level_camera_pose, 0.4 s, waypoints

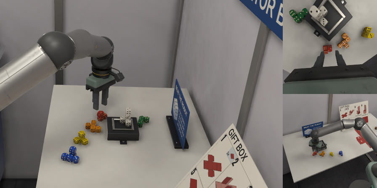R -84 775 1313, 0 100 0, -59 0 -81, 36. Base. Camera 843, 4 48 88, 100 -9 0
R479694578500600500441500419036 B500500500

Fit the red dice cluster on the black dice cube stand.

R479701578500600500440500420036
